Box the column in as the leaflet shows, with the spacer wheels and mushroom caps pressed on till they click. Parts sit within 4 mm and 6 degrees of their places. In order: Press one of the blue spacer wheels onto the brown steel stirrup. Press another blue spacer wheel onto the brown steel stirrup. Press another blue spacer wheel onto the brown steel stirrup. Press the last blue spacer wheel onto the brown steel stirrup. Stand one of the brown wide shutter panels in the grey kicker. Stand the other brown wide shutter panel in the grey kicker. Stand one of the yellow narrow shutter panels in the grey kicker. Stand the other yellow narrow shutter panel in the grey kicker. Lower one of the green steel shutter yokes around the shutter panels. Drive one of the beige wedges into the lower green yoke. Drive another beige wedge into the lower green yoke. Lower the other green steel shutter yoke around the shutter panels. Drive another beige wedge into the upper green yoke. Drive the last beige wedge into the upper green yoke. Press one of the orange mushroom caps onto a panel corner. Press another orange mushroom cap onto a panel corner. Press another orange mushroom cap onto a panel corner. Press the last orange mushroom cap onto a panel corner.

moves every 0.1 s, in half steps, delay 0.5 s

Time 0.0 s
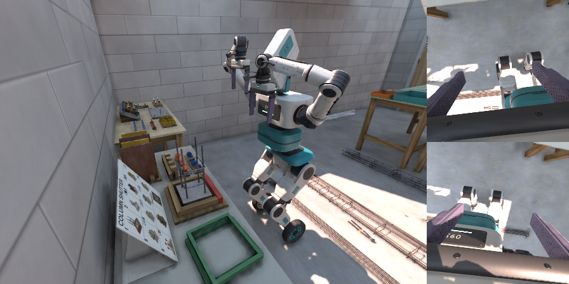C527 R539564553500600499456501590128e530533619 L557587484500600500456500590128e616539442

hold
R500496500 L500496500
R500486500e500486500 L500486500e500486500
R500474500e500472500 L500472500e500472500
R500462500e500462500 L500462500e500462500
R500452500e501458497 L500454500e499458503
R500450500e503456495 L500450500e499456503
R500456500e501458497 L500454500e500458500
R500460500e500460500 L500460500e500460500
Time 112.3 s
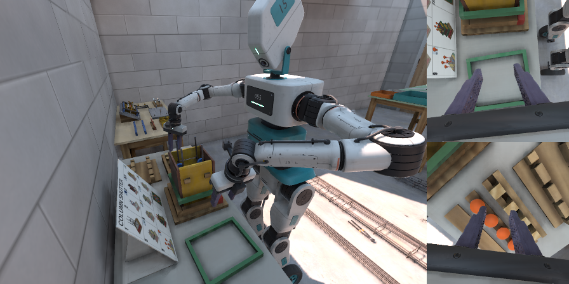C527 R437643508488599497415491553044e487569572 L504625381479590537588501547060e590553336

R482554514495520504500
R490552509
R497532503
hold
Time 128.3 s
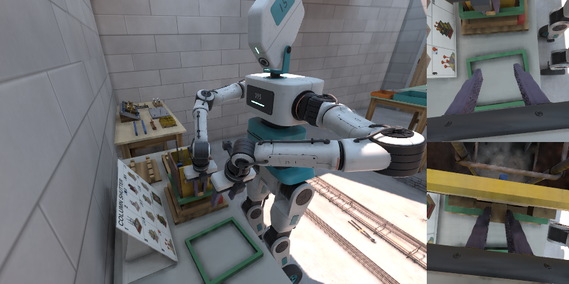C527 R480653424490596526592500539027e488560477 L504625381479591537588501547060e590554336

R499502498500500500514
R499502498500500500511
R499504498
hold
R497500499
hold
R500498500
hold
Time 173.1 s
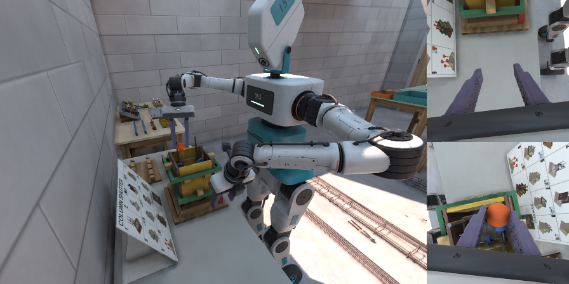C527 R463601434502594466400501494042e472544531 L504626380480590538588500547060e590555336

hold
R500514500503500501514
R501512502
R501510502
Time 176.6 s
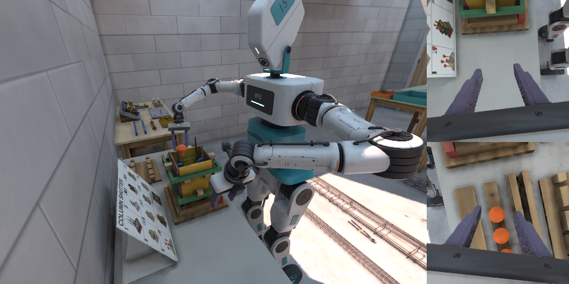C527 R445655521503594466400501494062e499564585 L504626380480591538588500547060e590555336

hold
R499504498
R496524495
R496544493
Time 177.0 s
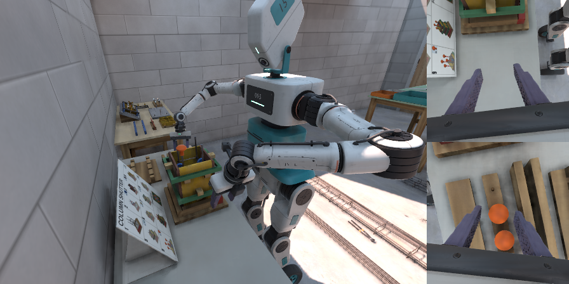C527 R445664521502594466400500495062e497565583 L504626380480591538588500547060e590555336

R496544495
R497534499500500500460
R498518501501500502460
R497506499501500502460
R498502501500500500460
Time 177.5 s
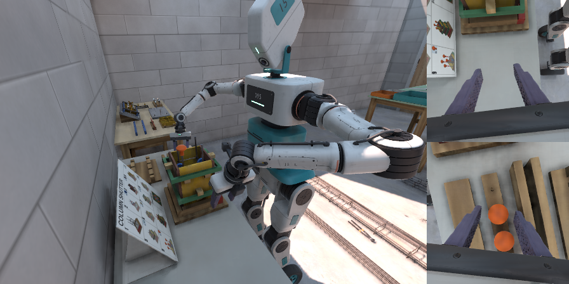C527 R444668520502594466400500495062e495568581 L504626380480590538588500547060e590555336

R498500501500500500490
R500500500500500500490
R500500500500500500490
hold
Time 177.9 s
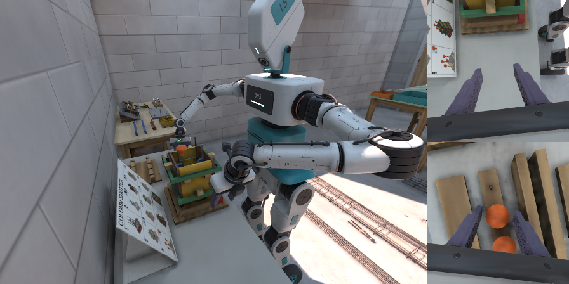C527 R444674520502594466400500494043e494570579 L504626380480591538588500547060e590555336

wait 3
R497486499
R497470499
R499452498
R501436497
R511414490
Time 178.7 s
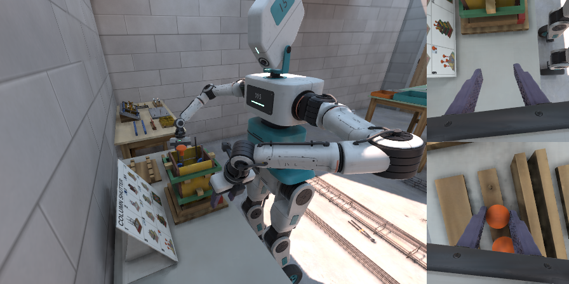C527 R444674520502594466400500494042e494570579 L504626380480590538588500547060e590555336

R522396478
R523386474e517464520
R518386473
R514386472
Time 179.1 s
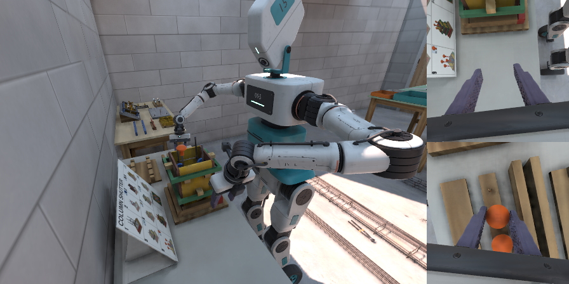C527 R444664519502594466400500495042e496566582 L504626380480590538588500547060e590555336

R513384475
R513384470
R518386465
R527390453
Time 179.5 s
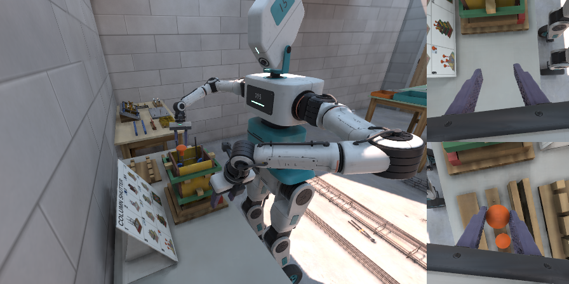C527 R448640514501594466400499495042e501559587 L504626380480590538588500547060e590555336

R536398442e475470476
R543414431
R548430421
R552448414
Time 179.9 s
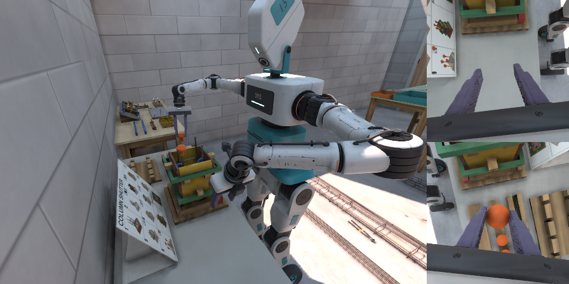C527 R451614508502594466400500495042e500555586 L504626380480591538588500547060e590555336

R554458409
R557462404e458466436
R557464399e459460427
R552474397e462460416
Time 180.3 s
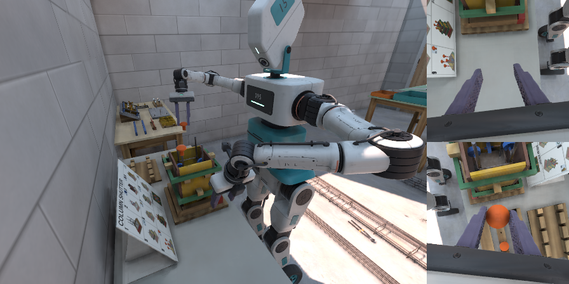C527 R460594493502594466400500495042e493549579 L504626380480591538588500547060e590555336

R548486396
R546498397
R542510404
R531526433
